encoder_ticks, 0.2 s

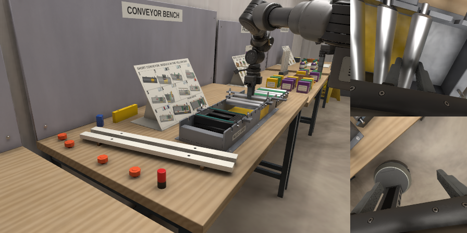R joints 131 50 -128 130 -70 16 -15, 411 -340 1048, 0 0 -100, 0 -100 0, 110. L joints 99 -7 -124 68 -60 21 12, 580 10 901, 0 0 -100, 40 -91 0, 29. Torso joints 755. Base. Camera -265 966 1214, 81 -48 -33, -51 -86 1
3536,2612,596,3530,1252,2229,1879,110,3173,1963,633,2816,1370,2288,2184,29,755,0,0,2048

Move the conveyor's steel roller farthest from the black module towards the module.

3536,2612,596,3531,1252,2229,1880,110,3211,1975,654,2843,1348,2304,2189,0,755,0,0,2048
